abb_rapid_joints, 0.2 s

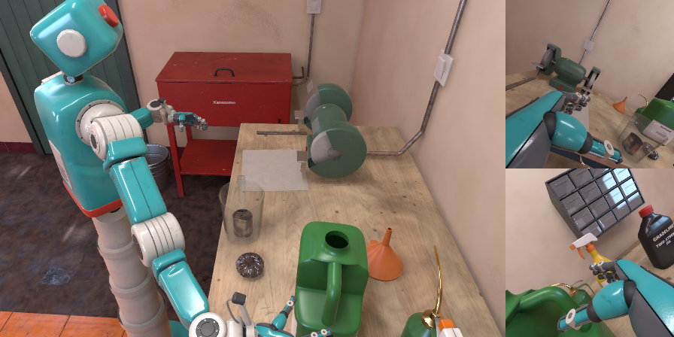R joints -10 47 101 37 97 -59 -6, 110 -609 1118, 100 -3 0, -3 -100 0, 63, tips 10 -8 81, 14 69 82, 3 70 83, -8 70 80, -19 69 68. L joints 13 22 -4 88 104 -67 6, 334 71 1089, -28 -95 -12, -96 28 -3, 63, tips 10 8 81, 14 -69 82, 3 -70 83, -8 -70 80, -19 -69 68. Torso joints 525. Camera -166 -793 1657, 52 61 -60, 75 -66 -1
T_ROB_R: MoveAbsJ [-9.6,46.7,100.7,37.2,96.6,-58.9,-6.3], vmax, fine, tool0;
T_ROB_R: g_MoveTo 63.4;
T_ROB_R: Set_thumb [9.9,-7.7,81.3];
T_ROB_R: Set_index [13.9,69.5,82.1];
T_ROB_R: Set_middle [2.6,69.9,82.7];
T_ROB_R: Set_ring [-8.3,70.1,80.3];
T_ROB_R: Set_little [-18.6,68.7,67.6];
T_ROB_L: MoveAbsJ [13.5,22.5,-4.2,88.2,104.4,-67.0,5.8], vmax, fine, tool0;
T_ROB_L: g_MoveTo 63.4;
T_ROB_L: Set_thumb [9.9,7.6,81.4];
T_ROB_L: Set_index [13.9,-69.4,82.1];
T_ROB_L: Set_middle [2.6,-69.7,82.7];
T_ROB_L: Set_ring [-8.3,-70.2,80.2];
T_ROB_L: Set_little [-18.6,-68.6,67.6];
Set_torso [524.9];

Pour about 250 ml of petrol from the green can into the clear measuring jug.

T_ROB_R: MoveAbsJ [-9.5,46.2,101.0,39.9,95.4,-58.9,-3.7], vmax, fine, tool0;
T_ROB_R: Set_thumb [9.8,-7.6,81.3];
T_ROB_R: Set_ring [-8.3,70.0,80.3];
T_ROB_L: MoveAbsJ [13.4,22.8,-3.8,90.4,103.9,-66.8,7.8], vmax, fine, tool0;
Set_torso [500.2];
